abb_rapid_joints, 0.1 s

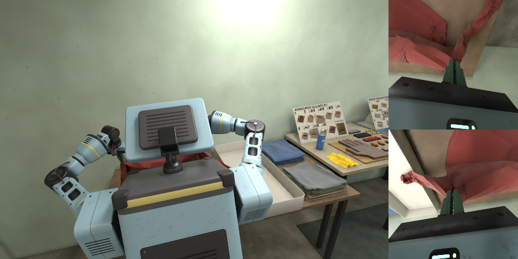R joints 128 36 -95 94 96 -88 54, 546 -179 326, 21 1 -98, -6 100 0, 4. L joints 115 48 -76 90 87 -98 31, 563 296 327, 22 -3 -98, 18 98 1, 4. Torso joints 463. Base. Camera -474 -6 906, 91 -13 -40, -19 -98 -9
T_ROB_R: MoveAbsJ [128.3,36.1,-94.9,93.6,96.1,-88.2,53.7], vmax, fine, tool0;
T_ROB_R: g_MoveTo 4.1;
T_ROB_L: MoveAbsJ [114.8,48.0,-75.9,90.2,86.7,-97.7,31.5], vmax, fine, tool0;
T_ROB_L: g_MoveTo 3.6;
Set_torso [463.2];
Set_base [0.0,0.0,0.0];

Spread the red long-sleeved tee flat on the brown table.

T_ROB_R: MoveAbsJ [130.3,35.4,-93.4,92.7,96.3,-89.9,54.1], vmax, fine, tool0;
T_ROB_R: g_MoveTo 3.7;
T_ROB_L: MoveAbsJ [116.9,49.0,-74.3,91.8,87.3,-100.0,35.4], vmax, fine, tool0;
T_ROB_L: g_MoveTo 1.0;
